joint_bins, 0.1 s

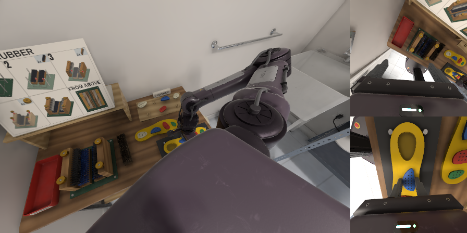R joints 80 88 -116 137 -63 -26 63, 239 -300 833, 0 0 -100, 94 -35 0, 33. L joints 147 22 -139 80 -84 53 127, 522 234 1221, 0 0 -100, 0 -100 0, 110. Torso joints 747. Base. Head -49 54. Camera 101 -54 1448, 38 -44 -81, -75 -66 0

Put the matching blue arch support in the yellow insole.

128 128 128 128 128 128 128 54 128 128 128 128 128 128 128 255 128 128 128 128 128 128
